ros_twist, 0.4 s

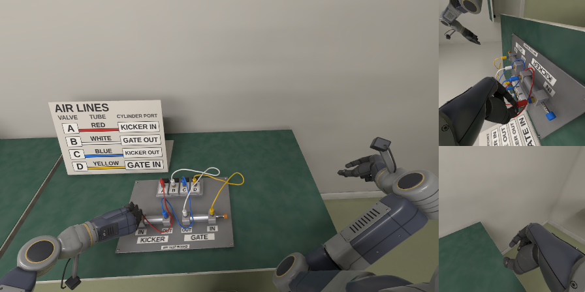R 443 -404 213, 47 33 -82, 57 -82 0, 14, tips 15 27 125, 15 67 126, 7 44 74, -10 40 66, -21 39 60. L 389 252 100, 79 0 -61, 0 100 0, 0, tips 15 -38 124, 16 -53 125, 6 -44 68, -10 -40 61, -21 -40 55. Base. Camera 111 -4 696, 68 -3 -74, -5 -100 0

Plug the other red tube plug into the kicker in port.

right_twist: {linear: {x: 0.000, y: -0.001, z: 0.000}, angular: {x: 0.00, y: 0.00, z: 0.00}}
right_gripper: {position: 0.014}
right_thumb: {thumb_x: 0.000, thumb_y: 0.000, thumb_z: 0.000}
right_index: {index_x: 0.000, index_y: 0.000, index_z: 0.000}
right_middle: {middle_x: 0.000, middle_y: 0.000, middle_z: 0.000}
right_ring: {ring_x: 0.000, ring_y: 0.000, ring_z: 0.000}
right_little: {little_x: 0.000, little_y: 0.000, little_z: 0.000}
left_twist: {linear: {x: 0.000, y: -0.001, z: -0.015}, angular: {x: 0.00, y: 0.00, z: 0.00}}
left_gripper: {position: 0.000}
left_thumb: {thumb_x: 0.000, thumb_y: 0.005, thumb_z: 0.002}
left_index: {index_x: 0.001, index_y: -0.003, index_z: 0.003}
left_middle: {middle_x: 0.001, middle_y: 0.000, middle_z: -0.011}
left_ring: {ring_x: 0.000, ring_y: -0.003, ring_z: -0.007}
left_little: {little_x: -0.001, little_y: 0.000, little_z: -0.007}
cmd_vel: {linear: {x: 0.000, y: 0.000}, angular: {z: 0.000}}
